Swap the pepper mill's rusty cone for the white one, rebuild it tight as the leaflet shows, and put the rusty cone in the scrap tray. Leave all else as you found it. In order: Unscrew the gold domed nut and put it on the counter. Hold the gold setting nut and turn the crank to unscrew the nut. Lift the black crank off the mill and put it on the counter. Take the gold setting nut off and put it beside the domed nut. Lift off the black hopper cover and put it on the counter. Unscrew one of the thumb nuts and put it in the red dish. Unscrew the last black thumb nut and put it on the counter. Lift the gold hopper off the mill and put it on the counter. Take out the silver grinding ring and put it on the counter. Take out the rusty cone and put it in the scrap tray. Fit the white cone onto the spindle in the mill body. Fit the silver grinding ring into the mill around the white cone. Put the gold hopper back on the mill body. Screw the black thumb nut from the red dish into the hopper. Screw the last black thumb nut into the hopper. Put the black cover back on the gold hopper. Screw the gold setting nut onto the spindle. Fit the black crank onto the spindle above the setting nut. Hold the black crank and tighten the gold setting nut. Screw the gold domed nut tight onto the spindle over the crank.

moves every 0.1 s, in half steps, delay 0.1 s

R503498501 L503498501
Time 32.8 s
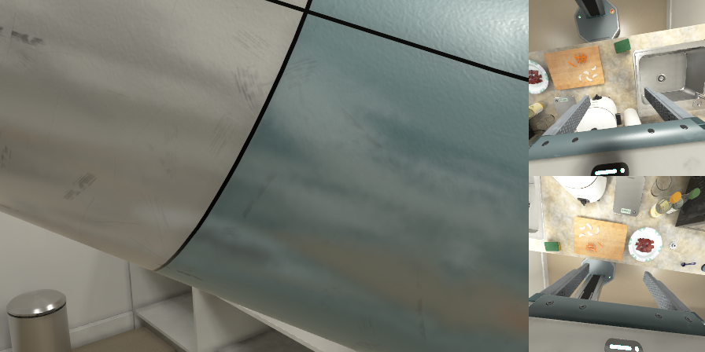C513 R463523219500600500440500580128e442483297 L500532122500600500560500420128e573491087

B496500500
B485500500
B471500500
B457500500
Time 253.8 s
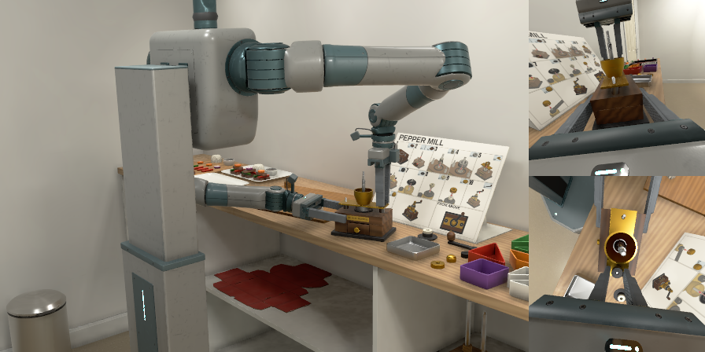C513 R584627702500600501552500586030e608522630 L563638714587509451451500413100e421618755

R497500499500650500500
R497498499500650500500
R497500499498650501500
R497498499500650500500e499522494
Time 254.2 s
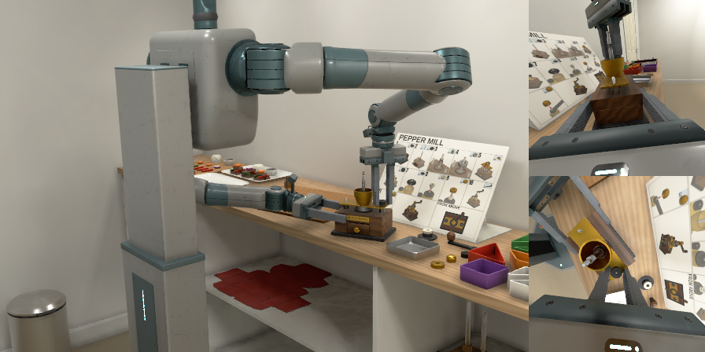C513 R584627702500600500599500512030e608525628 L563638714587509451451500413100e421618755

R499500498500650500500e499520494
R500498500500650500500e499518494
R497500499500650500500e498522492
R498498501500648500500e498524492 Le502498495
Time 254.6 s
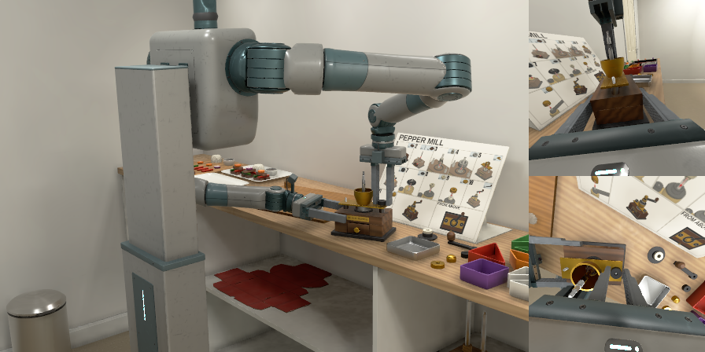C513 R584627702500600500577500436030e608529627 L563638714587509451451500413100e420618755

R497500499500648500500e498524492
R497500499500648500500e498524492
R497498499500650500500e498524492
R496498500500650500500e498524492
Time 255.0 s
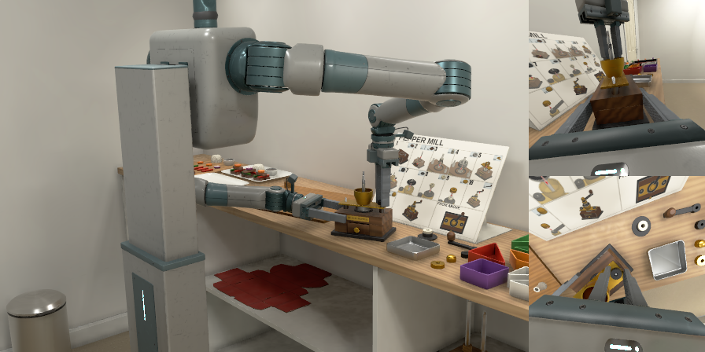C513 R584627702500600500517500402030e607532626 L563638714587509451451500413100e420618755

R497498499500642500500e496524493
R497498499500604500500e497518495 Le501500497
R497498499502562499500
hold
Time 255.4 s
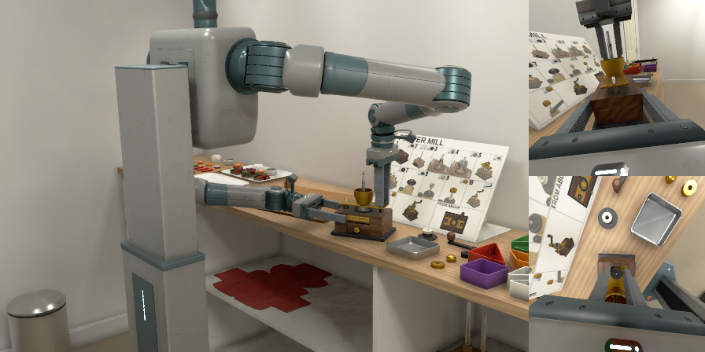C513 R584627702500600500437500422030e607536624 L563638714587509451451500413100e421618755

R497498499500508500480
R498498501500502500500
hold
hold
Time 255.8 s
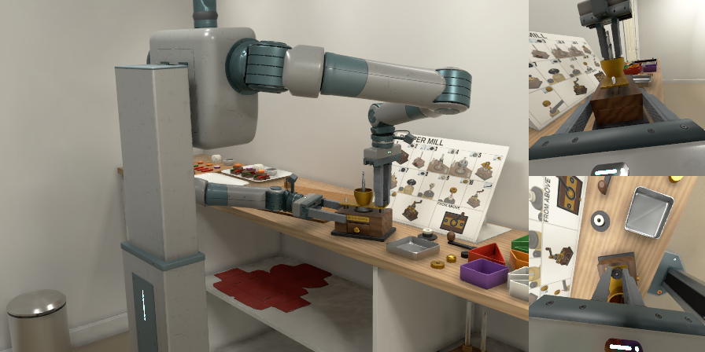C513 R584627702500600500428500430024e607536624 L563638714587509451451500413100e421618755

R497498499500492500500
R497498499500454500500
R499498498500412500500e502486508
R499498498500376500500e503478510
R499498498500360500500e502476512
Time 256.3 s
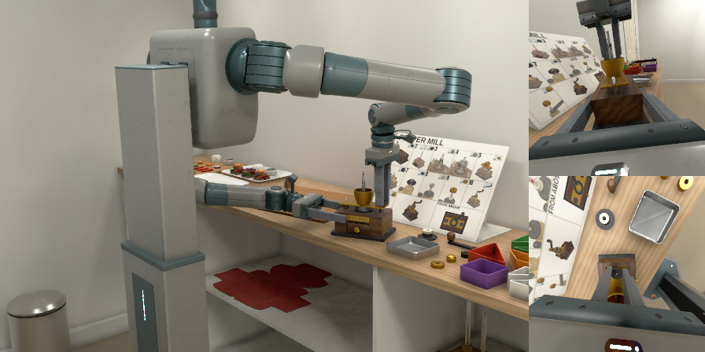C513 R584627702500600500437500423024e607536624 L563638714587509451451500413100e421618755

R500498500500354500500e502476512
R500498500500352500500e501478513
R499498498499350498500e501478513 Le502500495
R499498498499350498500e501478513
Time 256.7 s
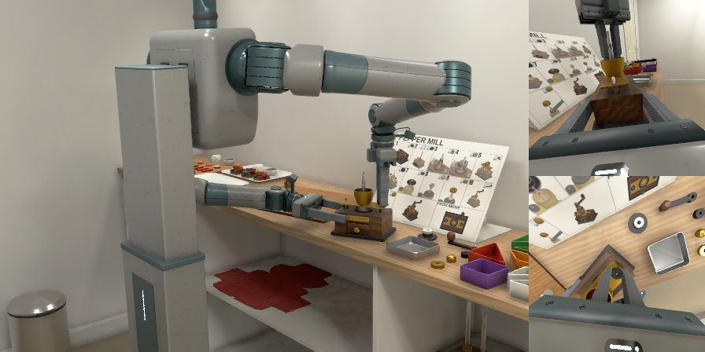C513 R584627703500600500516500401024e607532626 L563638714587509451451500413100e421618755

R499498498499350498500e501478511 Le502502499
R499498498500350500500e501478511
R499498498500350500500e501478511
R499498498500350500500e501478511
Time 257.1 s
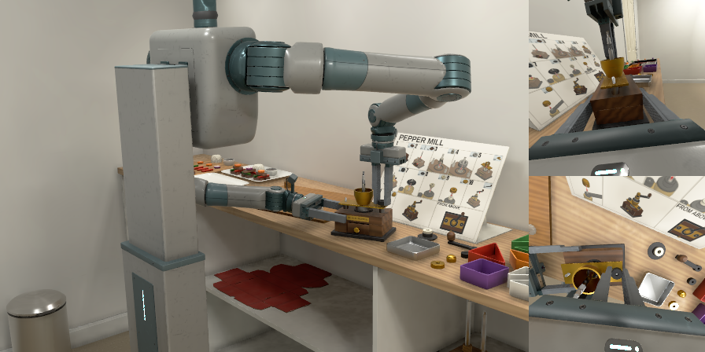C513 R584627703500600500576500435024e608528627 L563638714587509451451500413100e421618754

R499498498500352500500e500482512
R499498498500352500500e500480512 Le502500499
R501498497502350499500e500480512
R501498497502350499500e500478509
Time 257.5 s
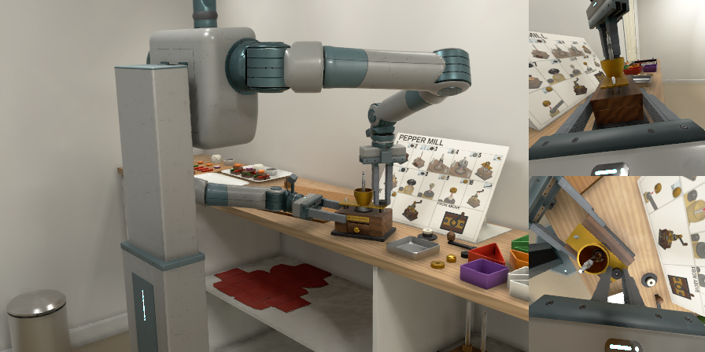C513 R583627703500600500598500520024e608525629 L563638714587509451451500413100e421618754

R501498497500350500500e499482510 Le501500502
R501500497499350498500e500482512
R502500499499350498500e499482514
R502500499501350497500e500482512
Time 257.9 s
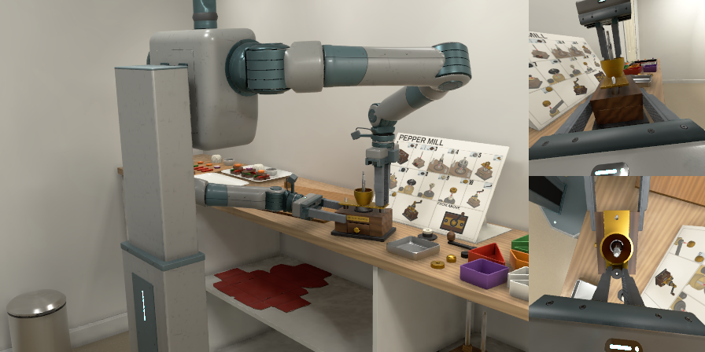C513 R583627702499600500553500585023e608522630 L563638714587509451451500413100e421618755

R502498499502352499500e499482510
R502498499502352499500e499482510
R501498497502350499500e499484510
R501498497502350499500e499484510 Le500498496
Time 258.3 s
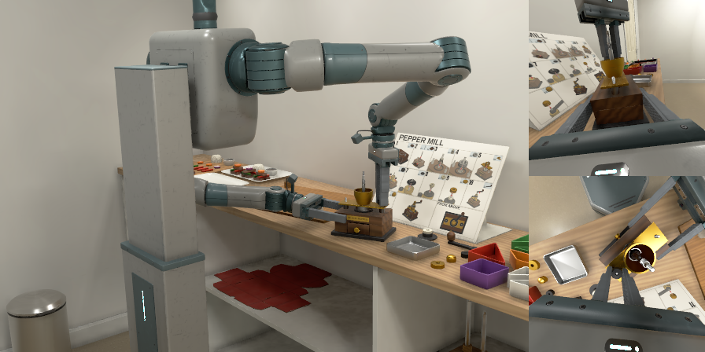C513 R583627702499600500475500597023e608519632 L563638714587509451451500413100e421618755

R501498497502350499500e499482510
R501498497502350499500 Le501500502
R499498498502350499500
R499496498502358499500
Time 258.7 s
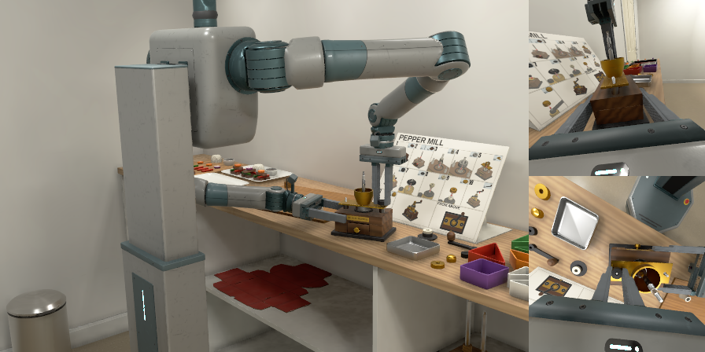C513 R583627702500600500412500548023e607516634 L563638714587509451451500413100e421618754

R499496498500396500500
R499496498500440500500
R499498498500474500500
hold
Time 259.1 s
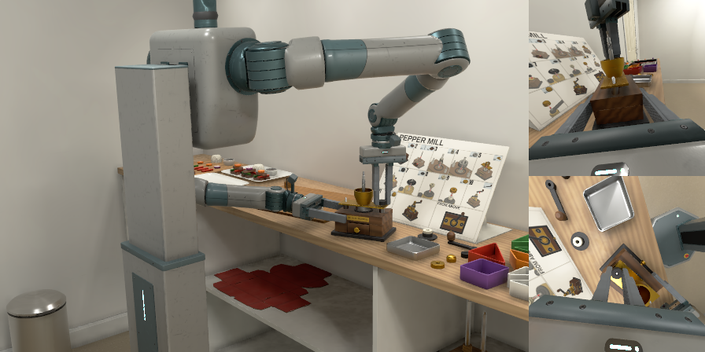C513 R583627702500600500400500491023e607514634 L563638714587509451451500413100e421618755

hold
hold
hold
R501498497500500500515
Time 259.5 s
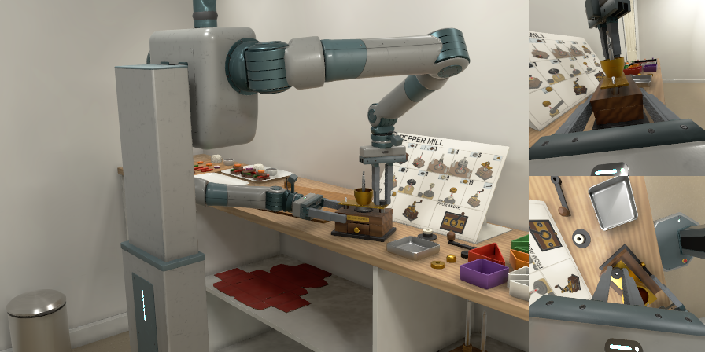C513 R583627702500600500401500483023e607514634 L563638714587509451451500413100e421618755

R501498497500500500507
hold
hold
R498498501500508500500
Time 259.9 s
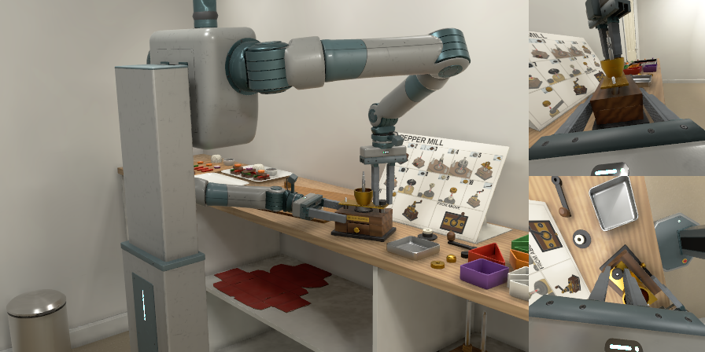C513 R584627702500600500401500483030e607514634 L563638714587509451451500413100e421618755

R498498501500546500500e499502503
R497498499500590500500e500506500
R497500499500624500500e501512497
R499500498500640500500e502516495
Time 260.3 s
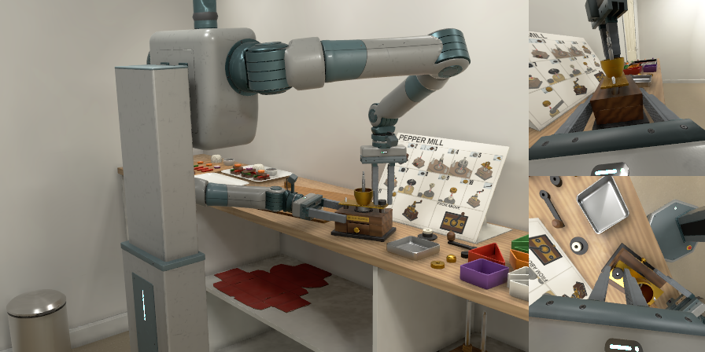C513 R584627702500600500401500511030e607514634 L563638714587509451451500413100e421618755

R499500498500646500500e502520492
R500500500500648500500e502520492 Le502500495
R498498501500650500500e501520493
R497500499500650500500e501520493
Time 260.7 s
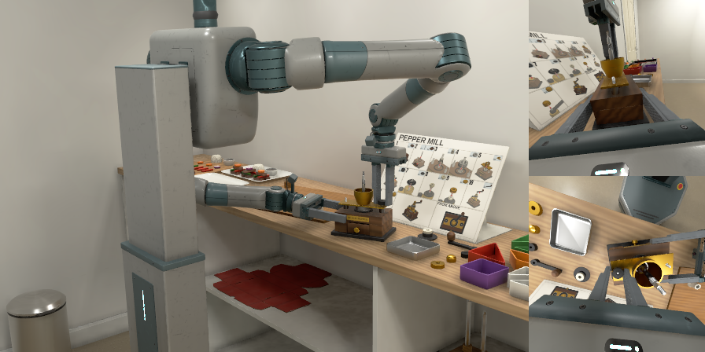C513 R584627702500600500430500571030e607517633 L563638714587509451451500413100e421618754

R498498501500650500500e501518493
R497498499500650500500
R497498499500650500500
R497498499500650500500
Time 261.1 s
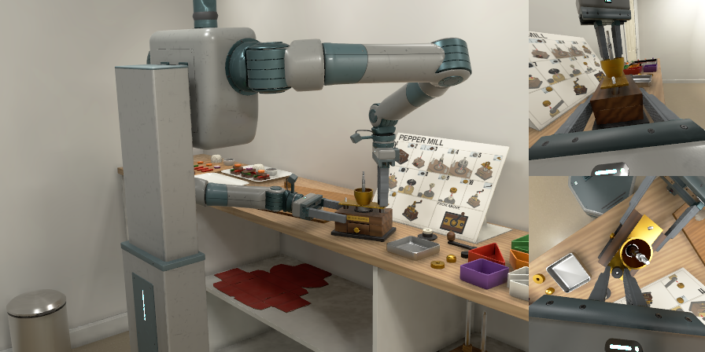C513 R584627702500600500503500600030e608520631 L563638714587509451451500413100e420618755

R497498499500650500500e500520496
R497498499500648500500e500516496
R497498499500648500500e499516498
R498498501500648500500e500518496
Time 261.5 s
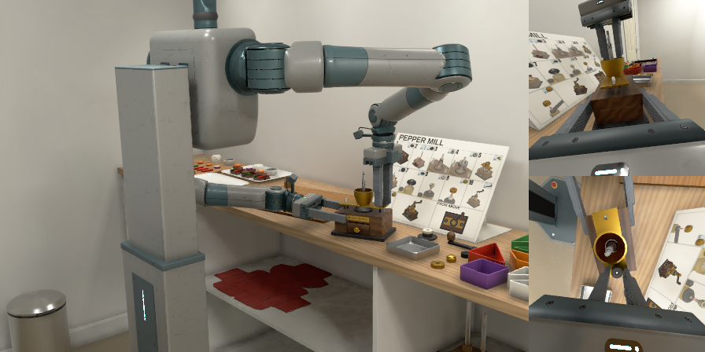C513 R584627702500600501581500559030e608523629 L563638714587509451451500413100e420618755

R498498501500650500500e499522494
R497500499498650501500e499524494 Le502498499
R497498499500650500500e499524494
R499500498500650500500e499524494
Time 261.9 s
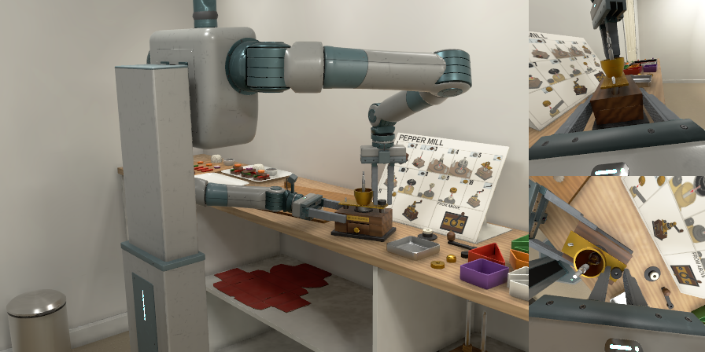C513 R584627703500600500598500482030e608526628 L563638714587509451451500413100e420618754

R498498501500650500500e499522494
R497498499500650500500e498524492
R498498501500650500500e498522492 Le502498496
R499498498500650500500e498524492
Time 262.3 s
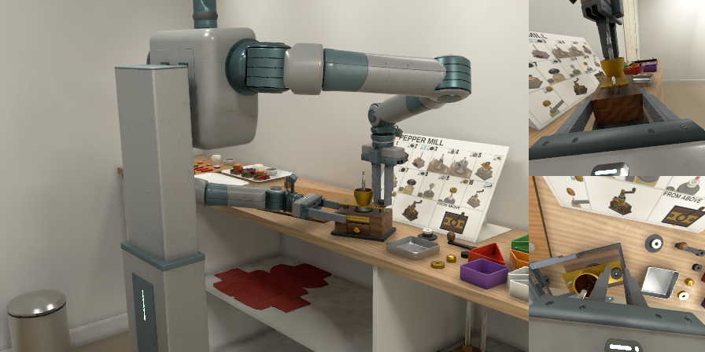C513 R584627703500600500554500416030e607529627 L563638714587509451451500413100e420618755

R499500498500648500500e498524492
R499498498500648500500e498524492
R497500499500648500500e498524492
R497498499500642500500e496524493
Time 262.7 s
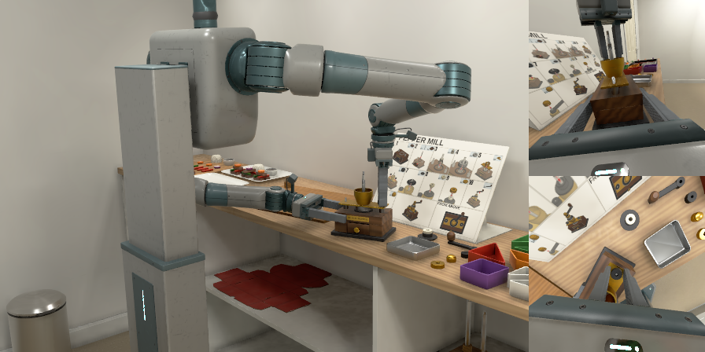C513 R584627702500600500477500403030e607533625 L563638714587509451451500413100e420618755

R498498501502606499500e497518495 Le502500496
hold
hold
R497498499500508500480
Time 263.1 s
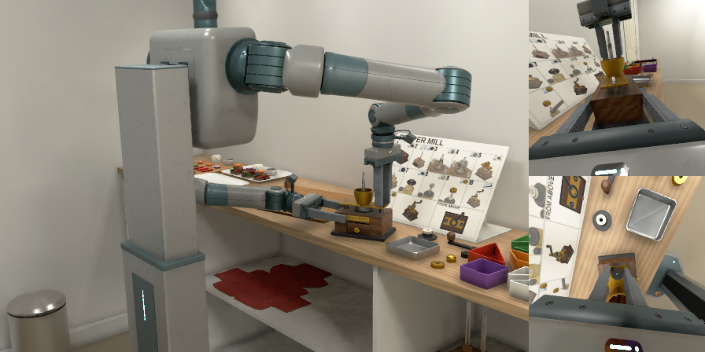C513 R584627702500600500430500429030e607536624 L563638714587509451451500413100e420618754

hold
hold
hold
R500498500500492500500
R500498500500456500500
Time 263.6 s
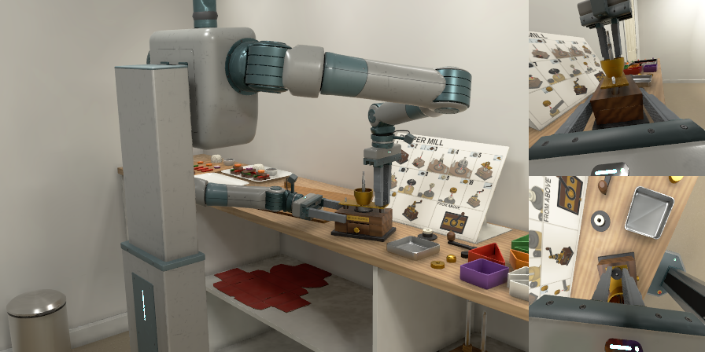C513 R584627702500600500428500430024e607536624 L563638714587509451451500413100e421618754

R500498500500412500500
R498498501500376500500e503480510
R498498501500360500500e502474512
R497498499500354500500e502474512 Le502500499
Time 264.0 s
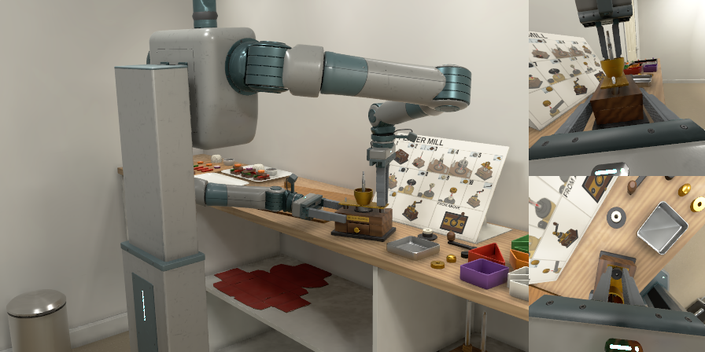C513 R584627702500600500467500406023e607535625 L563638714587509451451500413100e420618755

R497498499500352500500e502476512
R497498499500350500500e502478512
R496498498499350498500e502476512
R498496497499350498500e501478511
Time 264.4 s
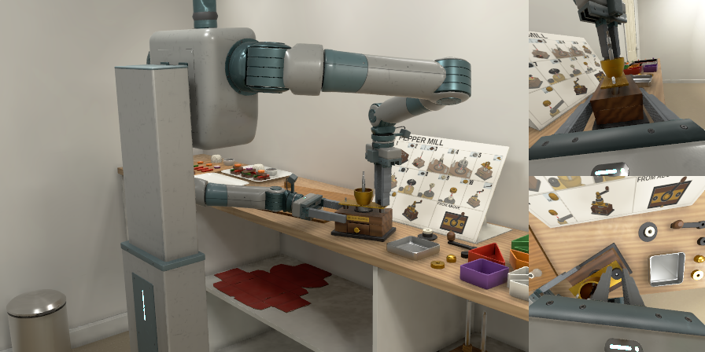C513 R584627703500600500544500410023e607531626 L563638714587509451451500413100e420618755

R498496497500350500500e500478509
R498496497500350500500e501478511 Le502498496
R498496497500350500500e500478509
R501496497500350500500e501478511 Le502500503
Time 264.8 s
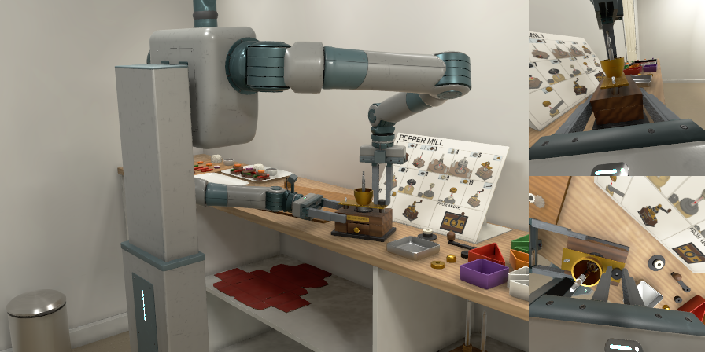C513 R583627703500600500596500471023e608527628 L563638714587509451451500413100e420618754

R501496497500350500500e500480509
R501496497500350500500e500482512
R501496497500352500500e500480512
R501496497502352499500e500478512
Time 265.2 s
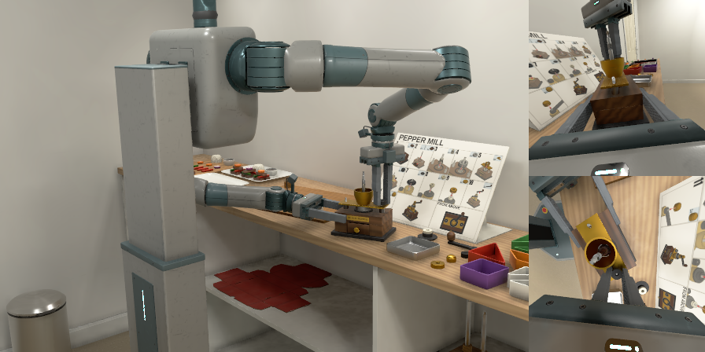C513 R583627703500600500592500540023e608524629 L563638714587509451451500413100e421618754

R501496497502352499500
R502496499502350499500
R502496499501350497500
R502496499499350498500e498480513
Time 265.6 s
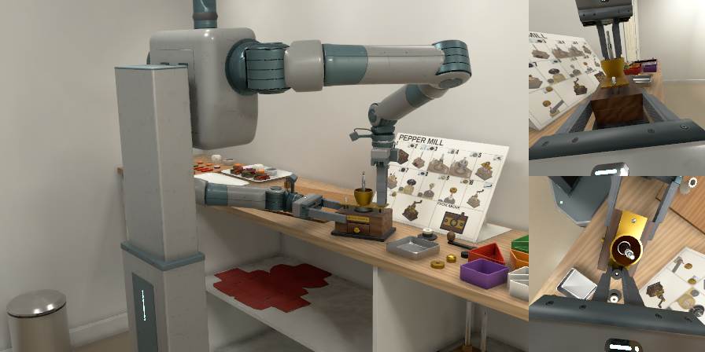C513 R583627703499600501535500594023e608521630 L563638714587509451451500413100e421618755

R502496499499350498500e499480514
R502498499499350498500e499478514
R502498499502350499500e498482513 Le501498497
R500498500502352499500e499482510
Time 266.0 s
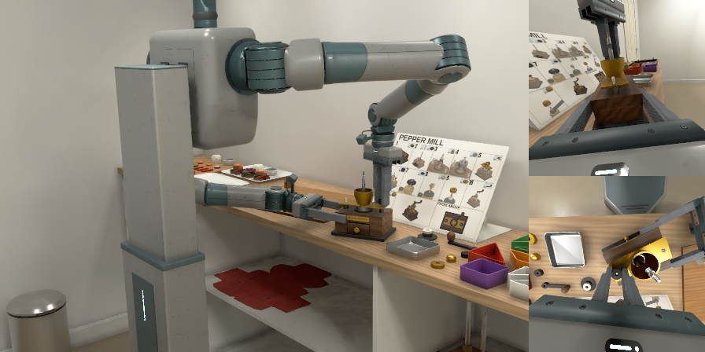C513 R583627702500600500447500585023e607518632 L563638714587509451451500413100e421618755

R500496500502352499500e499484510 Le502500503
R500496500502350499500e497486511
R500496500500358500500e497486511 Le502502503
R500496500500396500500
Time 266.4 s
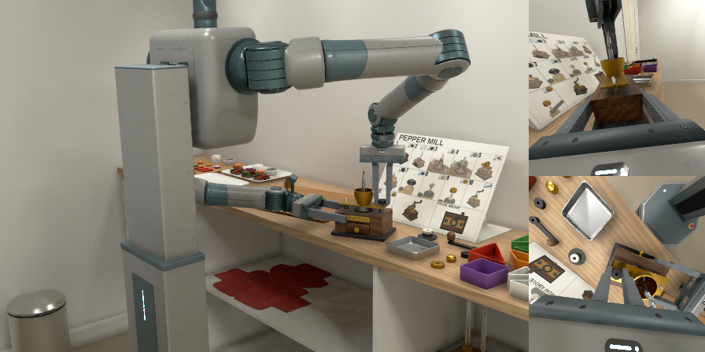C513 R583627702500600500402500520023e607515634 L563638714587509452451500413100e421618754

R500496500500440500500
hold
hold
hold
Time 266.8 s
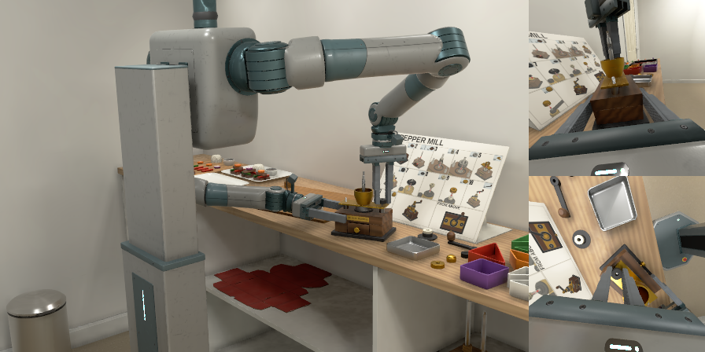C513 R584626702500600500401500485023e607514634 L563638714587509451451500413100e421618755

hold
R497494499
R497490499
R497484499
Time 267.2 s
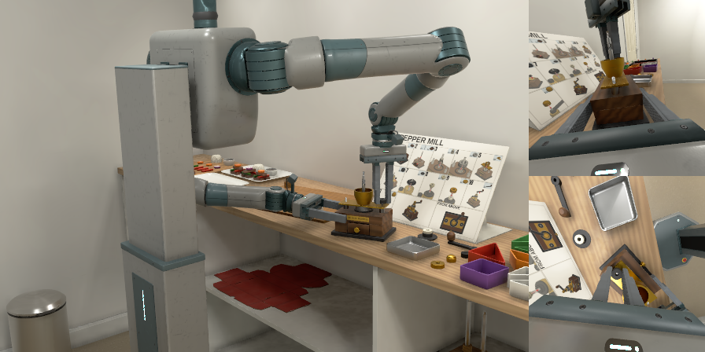C513 R584626702500600500401500484023e607514634 L563638714587509451451500413100e421618754

R497482499
R497482499
R500482500
R514484501500502500500
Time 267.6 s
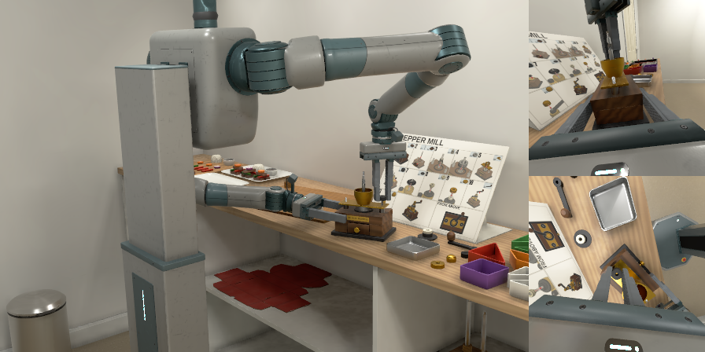C513 R584624702500600500401500484023e607512634 L563638714587509451451500413100e420618755

R531486503500506500500
R544490505500510500500
R550490506500512500500
R551490508499512498500
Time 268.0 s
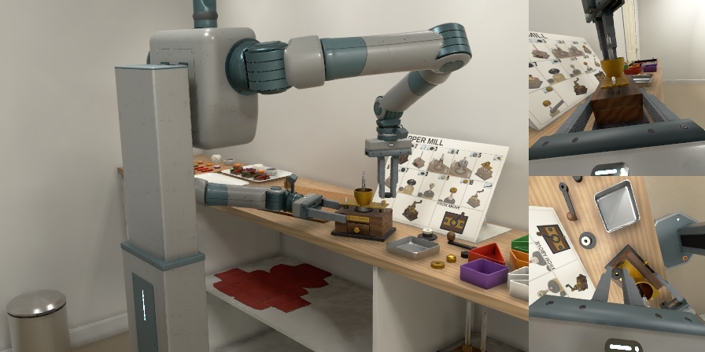C513 R588622703499600500401499487023e607511632 L563638714587509451451500413100e420618755

R553492509499512498500
R553504512501512497500e500506504
R551518513502512499500e499514510 Le503498501
R547530515502512499500
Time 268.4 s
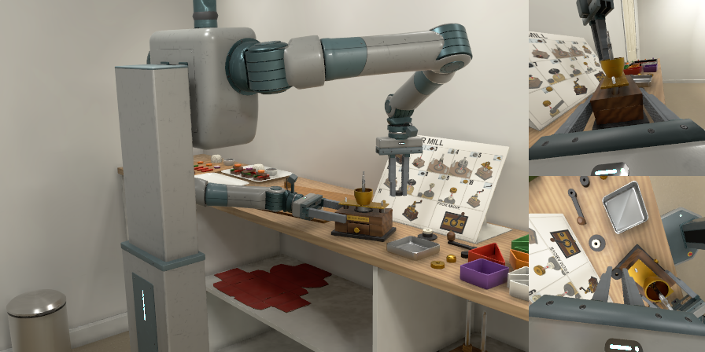C513 R597622704500600500400500494023e607511631 L563638714587509451451500413100e420618754

R547534515502512499500
R547536517500512500500
R544538517499512498500
R530552513499512498500
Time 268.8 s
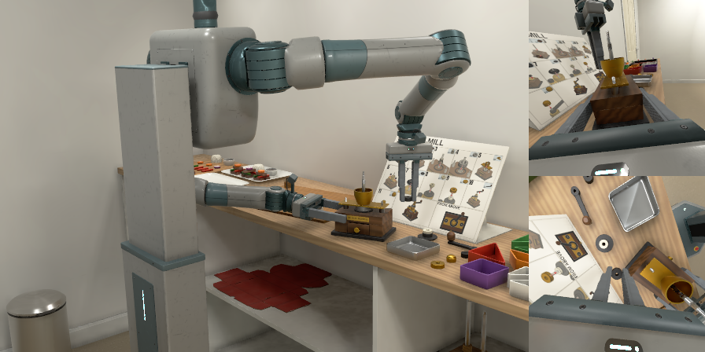C513 R604626706500600500400500500023e607515633 L563638714587509451451500413100e420618755

R516566507501512497500
R504580502502512499500e495552524
R498582501502510499500
R498572501502508499500
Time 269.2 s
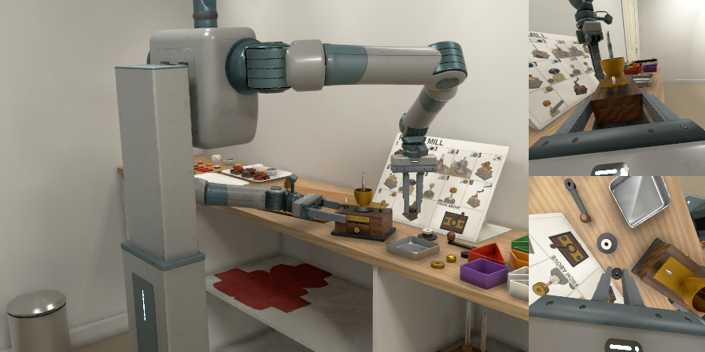C513 R608638708500600500400500507023e607522637 L563638714587509451451500413100e420618755

R498558501
R500546500
R498540501
R498530501
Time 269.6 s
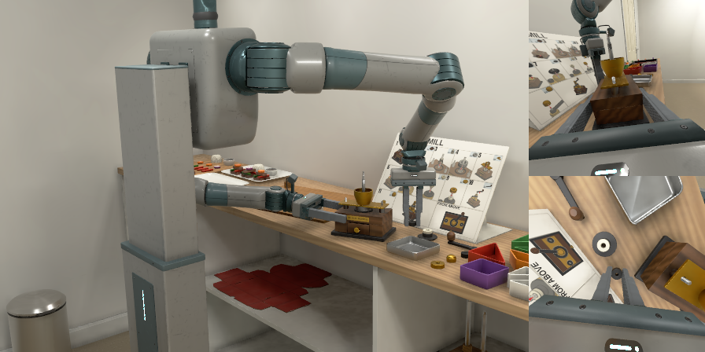C513 R608647708500600500400500510023e606529639 L563638714587509451451500413100e420618755

R497522499
R498514501
R497510499
hold
